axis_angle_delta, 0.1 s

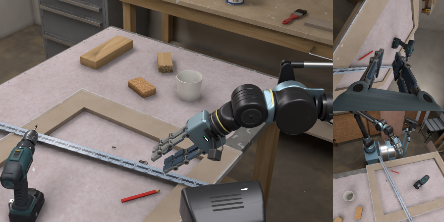R -53 488 250, -37 66 -65, -31 57 76, 34. Camera -874 -54 1044, 69 46 -55, 56 -83 1

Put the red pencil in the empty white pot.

position: 1.8 1.2 -1.8; rotation: -0.50 0.73 -0.45 9.9
